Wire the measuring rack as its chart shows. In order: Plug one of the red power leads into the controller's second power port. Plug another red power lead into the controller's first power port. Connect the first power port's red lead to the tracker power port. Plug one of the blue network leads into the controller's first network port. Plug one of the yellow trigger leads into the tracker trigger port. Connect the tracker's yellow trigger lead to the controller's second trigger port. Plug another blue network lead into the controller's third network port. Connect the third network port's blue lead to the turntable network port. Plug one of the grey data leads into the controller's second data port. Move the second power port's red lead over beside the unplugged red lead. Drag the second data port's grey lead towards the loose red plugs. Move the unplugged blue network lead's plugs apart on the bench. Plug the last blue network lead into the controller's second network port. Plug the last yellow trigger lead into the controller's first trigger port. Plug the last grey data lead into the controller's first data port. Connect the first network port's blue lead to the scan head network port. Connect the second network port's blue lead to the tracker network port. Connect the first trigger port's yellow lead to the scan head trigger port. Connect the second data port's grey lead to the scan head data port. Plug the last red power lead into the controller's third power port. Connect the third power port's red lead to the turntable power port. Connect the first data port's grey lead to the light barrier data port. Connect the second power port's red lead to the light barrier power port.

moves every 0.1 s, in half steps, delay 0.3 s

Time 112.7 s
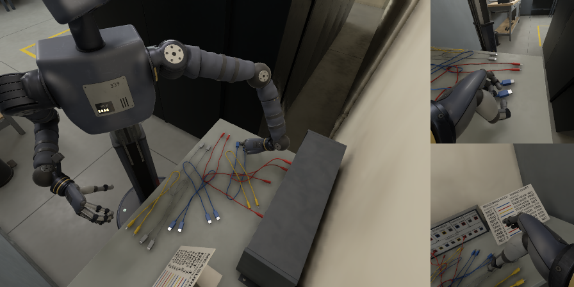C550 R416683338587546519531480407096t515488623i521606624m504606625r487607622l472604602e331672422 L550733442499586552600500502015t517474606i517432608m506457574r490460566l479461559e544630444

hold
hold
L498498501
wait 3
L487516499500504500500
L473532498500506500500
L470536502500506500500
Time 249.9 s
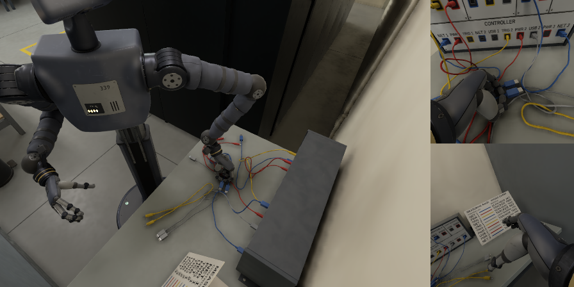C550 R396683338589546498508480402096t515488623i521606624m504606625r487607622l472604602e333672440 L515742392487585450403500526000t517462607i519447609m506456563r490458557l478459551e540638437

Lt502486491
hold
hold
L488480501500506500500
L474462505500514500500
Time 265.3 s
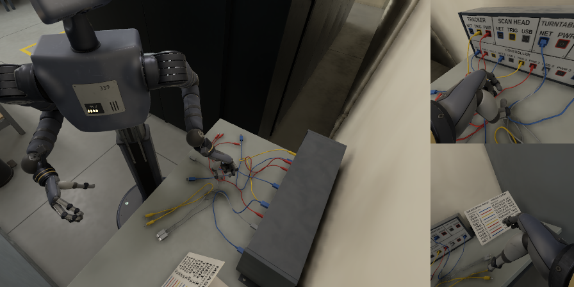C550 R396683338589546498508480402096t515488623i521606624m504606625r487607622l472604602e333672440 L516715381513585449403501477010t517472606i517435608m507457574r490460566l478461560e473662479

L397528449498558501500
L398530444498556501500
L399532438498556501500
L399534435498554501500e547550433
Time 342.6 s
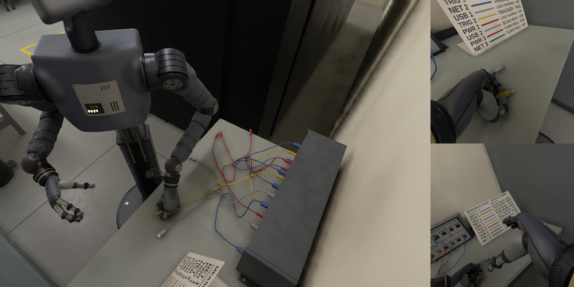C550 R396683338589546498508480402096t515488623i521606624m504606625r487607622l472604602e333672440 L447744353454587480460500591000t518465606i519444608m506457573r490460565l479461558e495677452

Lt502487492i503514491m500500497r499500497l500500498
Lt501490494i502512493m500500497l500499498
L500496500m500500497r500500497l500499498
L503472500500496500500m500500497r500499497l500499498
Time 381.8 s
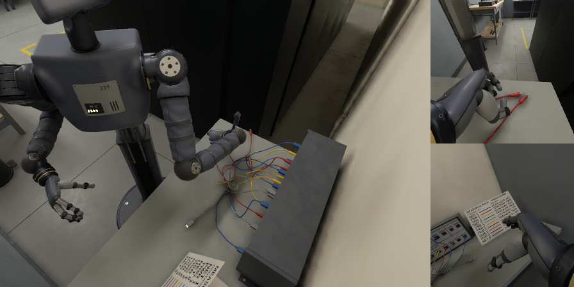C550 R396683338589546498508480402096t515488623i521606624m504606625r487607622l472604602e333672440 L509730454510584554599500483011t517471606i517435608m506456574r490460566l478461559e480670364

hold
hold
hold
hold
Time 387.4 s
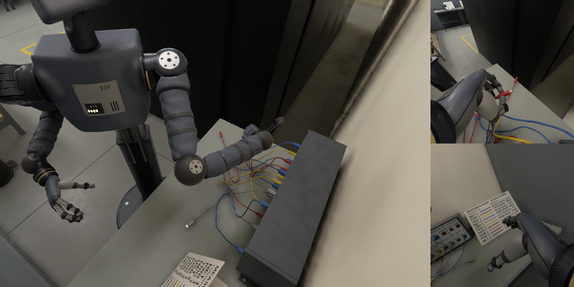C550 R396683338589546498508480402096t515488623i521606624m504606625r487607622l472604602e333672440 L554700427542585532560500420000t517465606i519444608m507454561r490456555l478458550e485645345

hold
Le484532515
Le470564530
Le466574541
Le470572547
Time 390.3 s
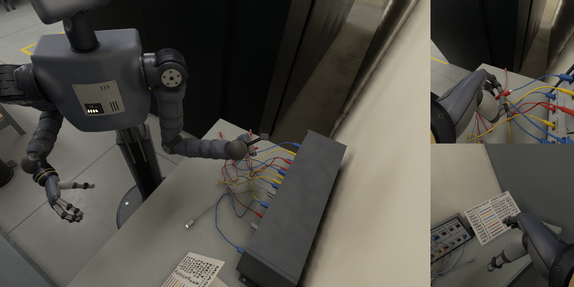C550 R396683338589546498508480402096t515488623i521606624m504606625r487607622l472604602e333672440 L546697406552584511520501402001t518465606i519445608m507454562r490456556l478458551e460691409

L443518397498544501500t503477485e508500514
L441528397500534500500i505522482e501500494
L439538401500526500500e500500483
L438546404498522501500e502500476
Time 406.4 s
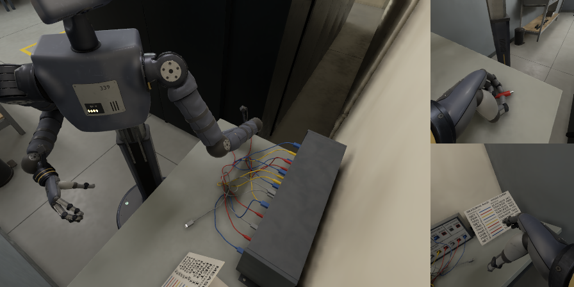C550 R396683338589546498508480402096t515488623i521606624m504606625r487607622l472604602e333672440 L518744465481587546592500539000t518465607i520444609m507456567r490460559l479461553e507676394

L547438453503548500500t502485491i500515490l500499499
L552438449504552502500t503482489i501517488r499499499
L552440449504552502500t503480487i502519486r499499499l500499500
L550444450504552499500t503478486i504521484
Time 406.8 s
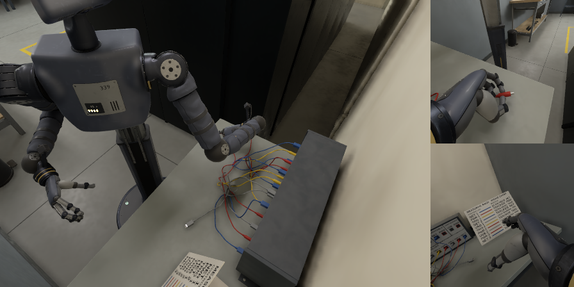C550 R396683338589546498508480402096t515488623i521606624m504606625r487607622l472604602e333672440 L523733461488587548597500525000t517465607i522444609m507456564r490459557l479459551e504674385

L547446450502554499500t504476484i506523482r500499500
L546448448502554499500t504475483i506524481
L543452448503552500500t503478485i505522483m500500499
L543456448503552500500t504475483i506524480e455488466
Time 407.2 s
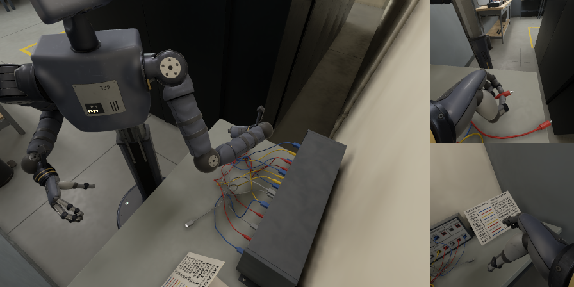C550 R396683338589546498508480402096t515488623i521606624m504606625r487607622l472604602e333672440 L534720450507585552599500487000t517465606i518444609m507455563r490457556l478458551e495671372

L543456448500552500500t503477484i505523482
L542458449500552500500t502481488i504520486m500499499r500499499l500500499e462476463
L536464455502546499500t501485491i503516489r500499498l500499499e472466459
L528470464502536499500e483462460
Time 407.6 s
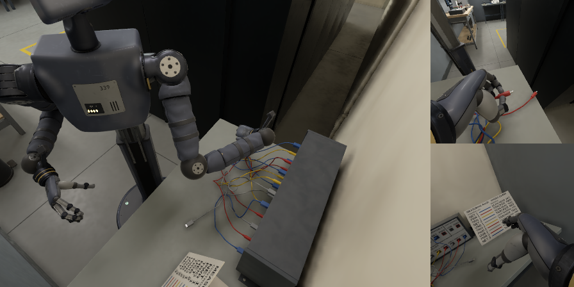C550 R396683338589546498508480402096t515488623i521606624m504606625r487607622l472604602e333672440 L544711440524585547589500453000t517465607i519444609m507455563r490457556l478458551e484669364

L518480477500522500500t501486492i503515490e491472474
L508492491500510500500t501488493i502513491r500500501l500501500e496488488
Lm500501501
Ll501501501
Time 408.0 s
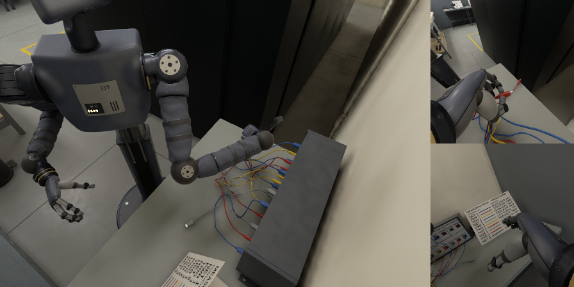C550 R396683338589546498508480402096t515488623i521606624m504606625r487607622l472604602e333672440 L553702428540585534564500423000t517465607i519445609m507454561r490456555l478457550e479662356

hold
Le494514512
Le485538534
Le483554550
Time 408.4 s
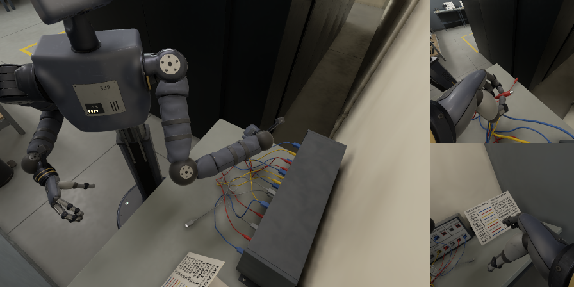C550 R396683338589546498508480402096t515488623i521606624m504606625r487607622l472604602e333672440 L555701427542585532561500421000t517465607i519445609m507455562r490456555l477458550e478661354

Le483558558
Le487554562
Lt501485492i503516489e491550564
Lt501483490i503518487e494546569
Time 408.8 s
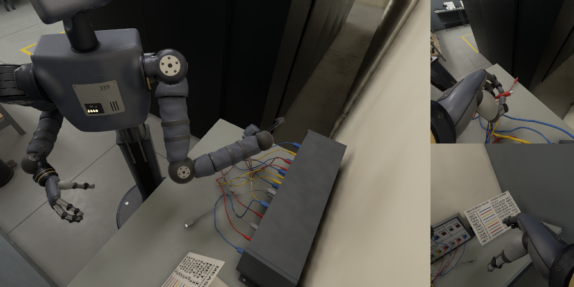C550 R396683338589546498508480402096t515488623i521606624m504606625r487607622l472604602e333671440 L555700427542585533561500421000t517465607i519445609m507455562r490456556l478458551e476668360

Lt501480488i504520485e498544571
Lt502478486i505521483e501536569
Lt503476484i505523481
Lt503475483i506524479e502506516
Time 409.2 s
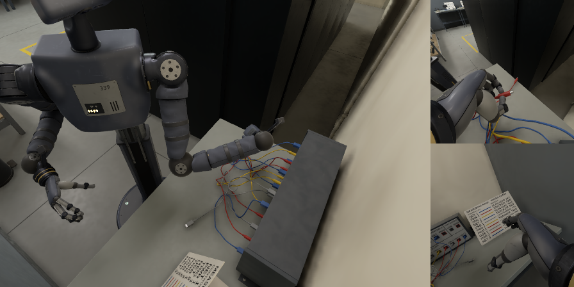C550 R396683338589546498508480402096t515488623i521606624m504606625r487607622l472604602e333672440 L554701427542585533561501421000t517465607i519445609m507455562r490456556l478458551e473679375

Lt502477485i505523481
Lt501481488i504519485m500499499r500500499l500499499
Lt501486492i504516489m500499498r500500498
Lt501488493i503514490m500499499r500500499
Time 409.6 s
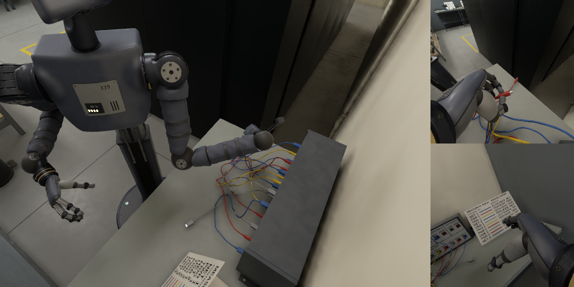C550 R396683338589546498508480402096t515488623i521606624m504606625r487607622l472604602e333672440 L555701427542585532561500421000t516465607i518445609m507455562r490456556l478458551e473684384

hold
Lm500501501l500501501
Le501510522
Le505518546
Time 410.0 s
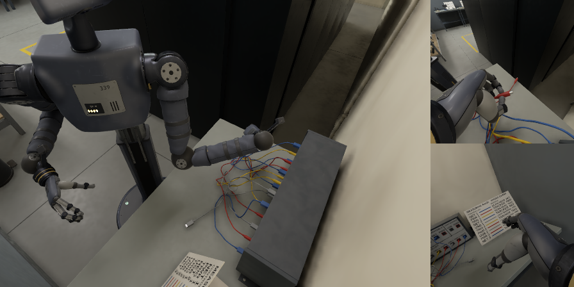C550 R396683338589546498508480402096t515488623i521606624m504606625r487607622l472604602e333672440 L555701427542585532561500421000t515465607i518445609m507454561r490456555l478457550e473684384

Le507520560
Lt501487493i503515490m500500501r500500501e510516560
L497498492500506500500e499514548
L490494473499520498500t501488494i503514491e476512535
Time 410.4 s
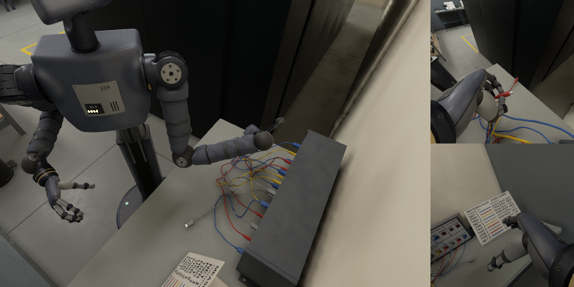C550 R396683338589546498508480402096t515488623i521606624m504606625r487607622l472604602e333672440 L554701427542585532561500421000t515465607i519445609m507455562r490456555l478458550e474686389

L481492454500534497500i502513491e458512541
L474488442502544496500e453512560
L472486436502550496500t501486493i502514490l501500500e458510574
L473488433500554497500t502484490i503516488e470506580
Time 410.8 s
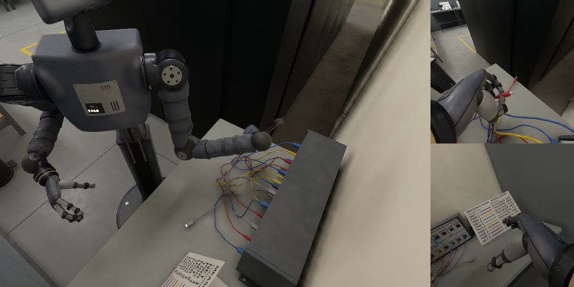C550 R396683338589546498508480402096t515488623i521606624m504606625r487607622l472604602e333672440 L554700425544585530556500417000t515465607i519445609m507455563r490456556l478458550e473689399

L474490432500554497500t503482489i503518487e482502583
L474488432499554496500t503479487i503520484e498498584
L474488432499554496500t503477485i505522481e503494575
L473488430499554496500t504476483i506524479e496492555
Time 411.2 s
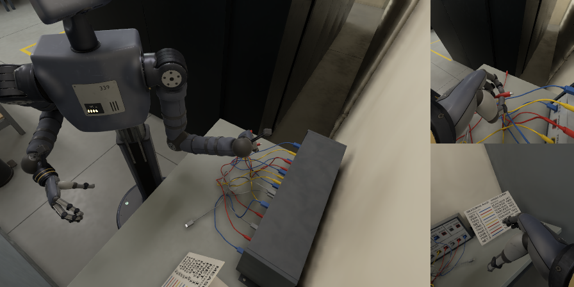C550 R396683338589546498508480402096t515488623i521606624m504606625r487607622l472604602e333672440 L548697410554583513523500403000t515465607i520445609m507455563r490456556l478458551e464691414

L471490427498554497500e488492541
L467492422496554495500e498492541
L465496419496554495500e507492542
L459500416496554495500e508494534
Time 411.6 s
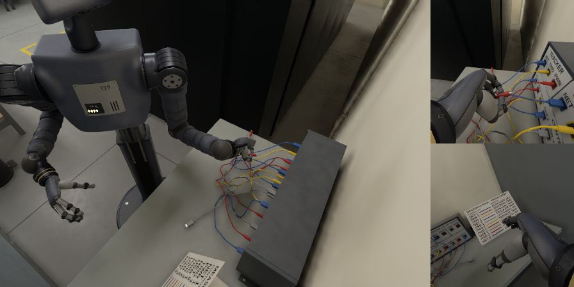C550 R396683338589546498508480402096t515488623i521606624m504606625r487607622l472604602e333672440 L543695397558581494488501401000t515465607i519445609m507455563r490456556l478458551e463690429

L457502412496554495500e510494527
L455502406496554495500e543492528
L454504405495554496500e580486527
L453508407495552496500e575488517
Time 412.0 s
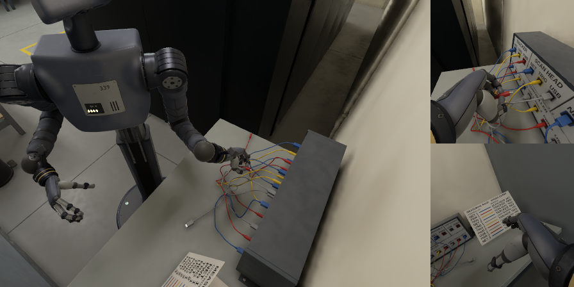C550 R396683338589546498508480402096t515488623i521606624m504606625r487607622l472604602e333672440 L534694376552579467446500416000t515464606i519445609m507455563r490456556l478458551e464689437

L459508418495546496500e548494504
L469504436494536499500
L480500457497524500500
L489498478497514500500t503477485i505523480
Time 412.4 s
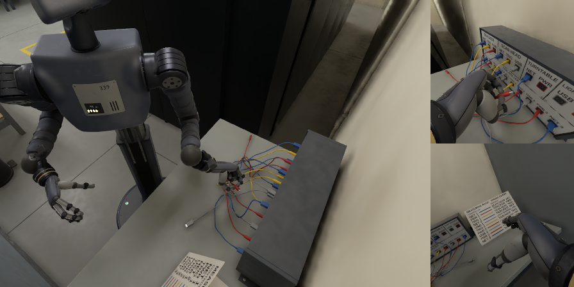C550 R396683338589546498508480402096t515488623i521606624m504606625r487607622l472604602e333671440 L523695355537576447417501444000t515464606i519445609m507455563r490456556l478458551e476686442

L497500492t502481488i504520484m500499499r499500499l500499500
L500500497500502500500t501486492i503517488m500499498r499500498l500499499
Lt501489494i503514490
Lm500501500r500500499
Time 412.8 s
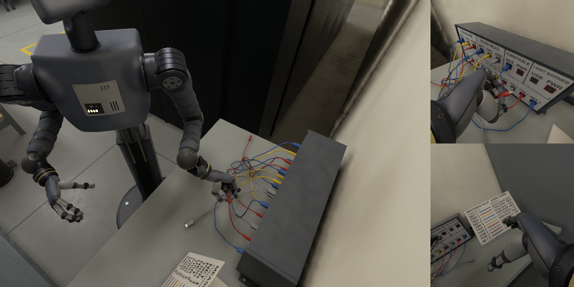C550 R396683338589546498508480402096t515488623i521606624m504606625r487607622l472604602e333672440 L518696345526575439408500461000t515464606i519445609m507455563r490456556l478458551e480686441

Lr500500501l500500501
hold
hold
hold
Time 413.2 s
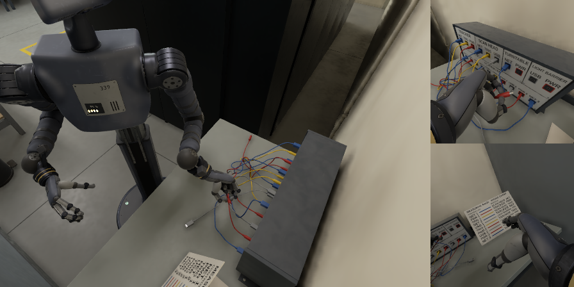C550 R396683338589546498508480402096t515488623i521606624m504606625r487607622l472604602e333672440 L518696344526575439408500462000t514465607i519445609m507454561r489456554l478457550e480686441

hold
hold
hold
hold
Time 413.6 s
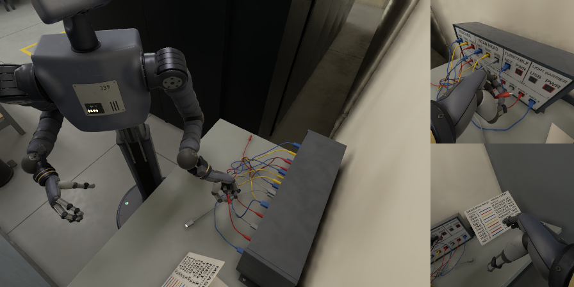C550 R396683338589546498508480402096t515488623i521606624m504606625r487607622l472604602e333672440 L518696345526575439408500462000t514465607i519445609m507455562r490456556l477457551e480686441

hold
hold
hold
hold
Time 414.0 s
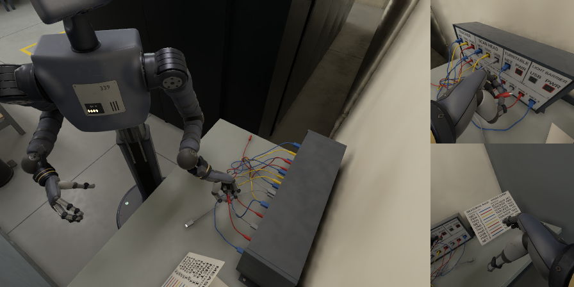C550 R396683338589546498508480402096t515488623i521606624m504606625r487607622l472604602e333672440 L518696345526575439408500461000t514465607i519445608m507455562r490456556l477457551e480686441

hold
hold
hold
hold
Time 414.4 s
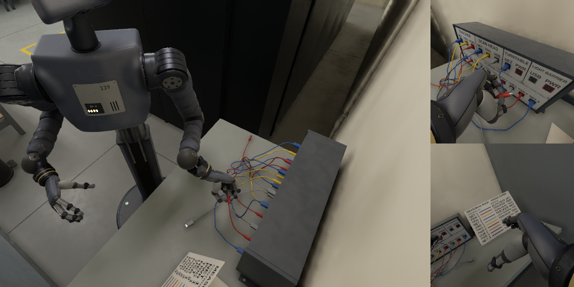C550 R396683338589546498508480402096t515488623i521606624m504606625r487607622l472604602e333672440 L518696345526575439408500461000t514465607i519445608m507455562r490456556l477457551e480686441

hold
hold
hold
Li503513492m500500501l501501500
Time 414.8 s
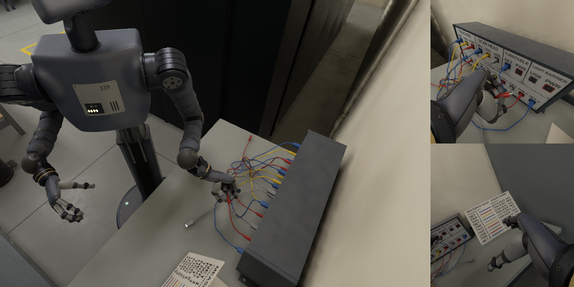C550 R396683338589546498508480402096t515488623i521606624m504606625r487607622l472604602e333672440 L518696345526575439408500461000t513465607i519445608m507455562r490456556l477457551e480686441

hold
hold
hold
hold
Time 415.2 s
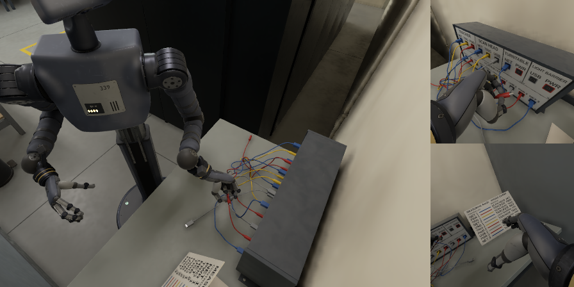C550 R396683338589546498508480402096t515488623i521606624m504606625r487607622l472604602e333672440 L518696345526575439408500461000t513465607i519446608m507455562r490456556l477458551e480686441

hold
Lt503487493
L503502498501494502500
L508506494505480504500e496512458
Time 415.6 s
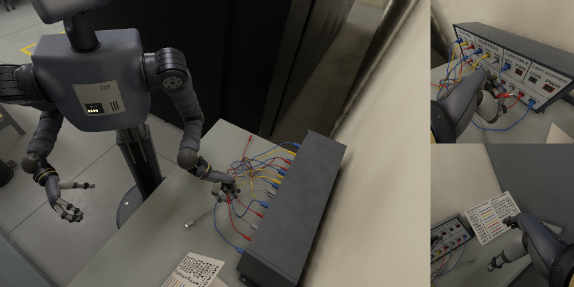C550 R396683338589546498508480402096t515488623i521606624m504606625r487607622l472604602e333672440 L518696345526575439408500461000t513466607i519446608m507455563r490456556l478458551e480686441

L513508488511466504500e495518426
L518510481512456506500t504485492e484520402
L519514478513450508500t504483490i503515490e476516388
L520514480513448510500t505481488i504517488e478506384
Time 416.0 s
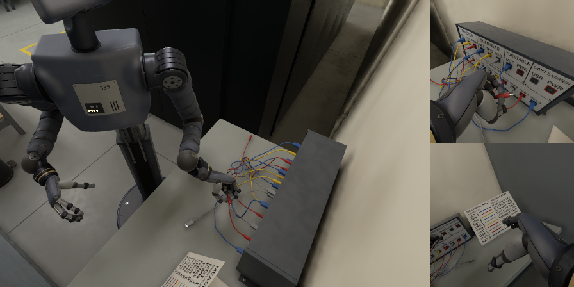C550 R396683338589546498508480402096t515488623i521606624m504606625r487607622l472604602e333672440 L519696344529576442410500456000t513466607i519446608m507455563r490456556l478458551e479687437

L523512480512446513500t505478486i504519486e481496387
L524512482512446513500t506476484i505520485e461488384
L524512479508456511500t506474482i505522483e457484395
L528510477506472508500t506476484i504520485e484484425
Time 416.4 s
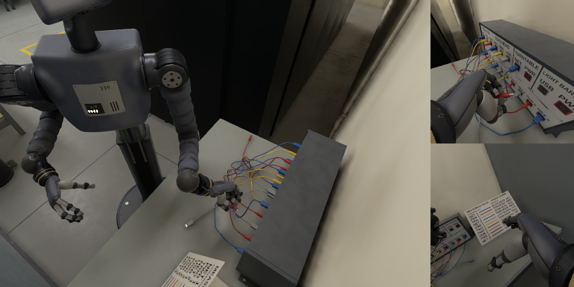C550 R396683338589546498508480402096t515488623i521606624m504606625r487607622l472604602e333672440 L523699341541582459428501431000t513465607i519446608m507455563r490456556l478458551e475691414

L530506480502486503500t506475482i505522482
L522504489501494502500t506478485i504520485
L509502496t505482489i503516489m500499498r500500499l500499499
Lt505486492i502512493
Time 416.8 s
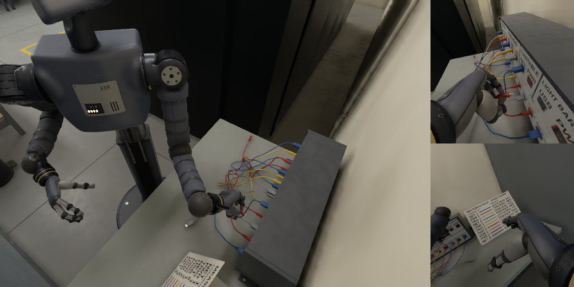C550 R396683338589546498508480402096t515488623i521606624m504606625r487607622l472604602e333672440 L529702337544588481458502409000t513465607i519446608m507455563r490456556l478458551e469687393

L500500500t505487492i502511493m500500499
Lm500500501l501500501
hold
hold
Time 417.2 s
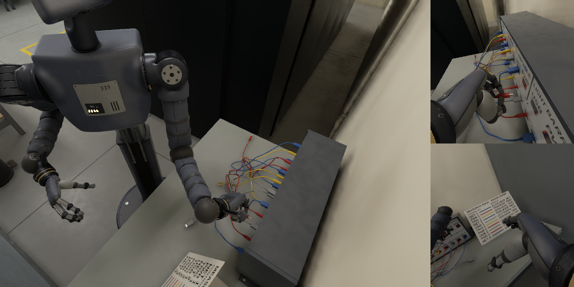C550 R396683338589546498508480402096t515488623i521606624m504606625r487607622l472604602e333672440 L532703336543589483461502408000t512465607i519446608m507454561r490456555l477458550e471686390

hold
hold
hold
hold
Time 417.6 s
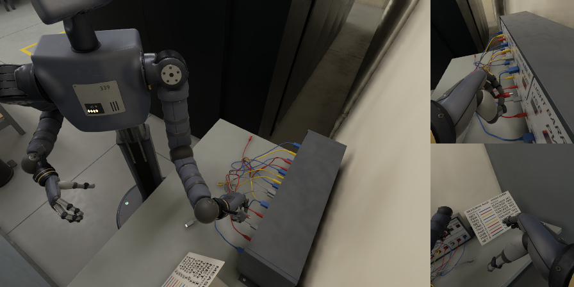C550 R396683338589546498508480402096t515488623i521606624m504606625r487607622l472604602e333672440 L532703336543588483460502408000t513465607i519446608m507454562r490456555l478458550e471686390

hold
hold
hold
hold
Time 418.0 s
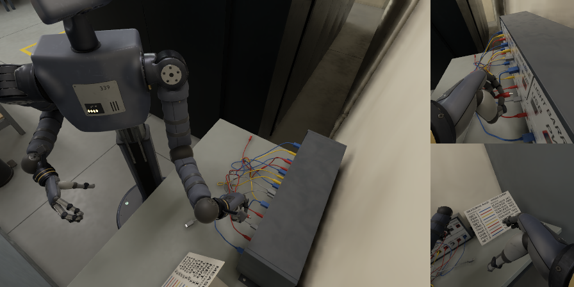C550 R396683338589546498508480402096t515488623i521606624m504606625r487607622l472604602e333672440 L532703336543588483460502408000t513465607i519446608m507454562r490456555l478458550e471686390

hold
hold
hold
hold
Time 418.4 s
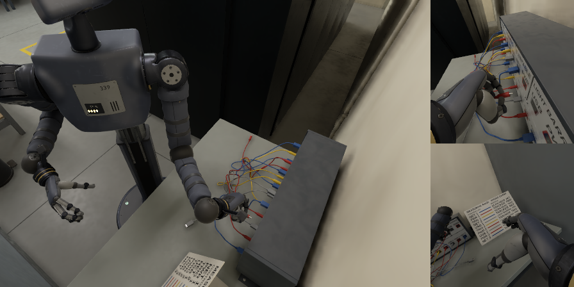C550 R396683338589546498508480402096t515488623i521606624m504606625r487607622l472604602e333672440 L532703336543588483460502408000t513465607i519446608m507454562r490456555l478458550e471686390

hold
hold
hold
hold
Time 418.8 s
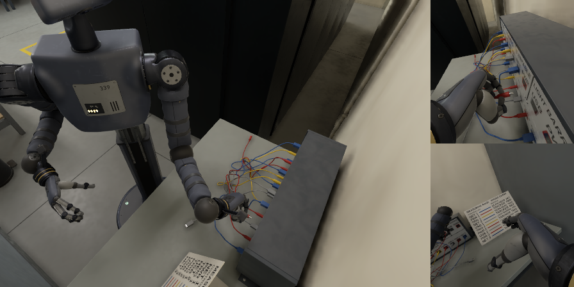C550 R396683338589546498508480402096t515488623i521606624m504606625r487607622l472604602e333672440 L532703336543588483460502408000t514465606i519445608m507454562r490456555l478458550e471686390

hold
hold
hold
hold
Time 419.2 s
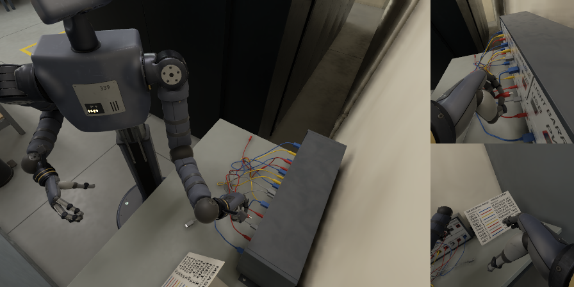C550 R396683338589546498508480402096t515488623i521606624m504606625r487607622l472604602e333672440 L532703336543588483460502408000t514465606i519445608m507454562r490456555l478458550e471686390

hold
hold
hold
hold
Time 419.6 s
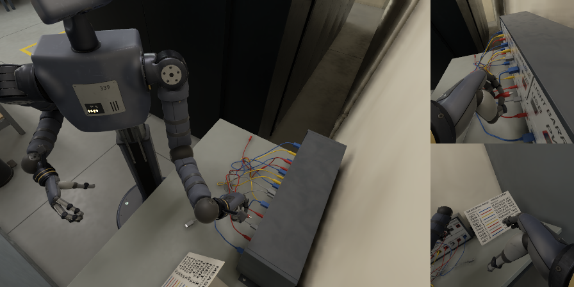C550 R396683338589546498508480402096t515488623i521606624m504606625r487607622l472604602e333672440 L532703336543588483460502408000t514465606i519445609m507454562r490456555l478458550e471686390

hold
hold
hold
hold
